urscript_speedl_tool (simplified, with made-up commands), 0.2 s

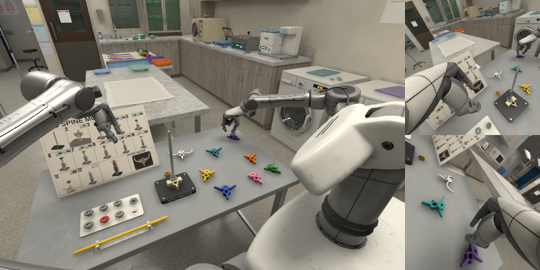R 143 543 959, -4 99 9, -96 -6 27, 10, tips 15 32 135, 17 69 135, 7 47 80, -11 43 71. L -280 330 560, 34 94 7, 19 0 -98, 21, tips 14 -25 134, 17 -76 136, 7 -47 81, -11 -43 71. Base. Camera 1394, 0 51 86, 100 0 0

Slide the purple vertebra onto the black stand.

right: speedl(in_tool([-0.255, -0.058, 0.051, 0.14, 0.43, 0.53]), a=5)
right: rq_move(229)
right: set_thumb([0.000, 0.000, 0.000])
right: set_index([0.000, 0.000, 0.000])
right: set_middle([0.000, 0.000, 0.000])
right: set_ring([0.000, 0.000, 0.000])
left: speedl(in_tool([0.001, -0.002, 0.001, 0.00, 0.00, 0.00]), a=5)
left: rq_move(204)
left: set_thumb([0.000, 0.000, 0.000])
left: set_index([0.000, 0.000, 0.000])
left: set_middle([0.000, 0.000, 0.000])
left: set_ring([0.000, 0.000, 0.000])
set_base([0.000, 0.000, 0.00])
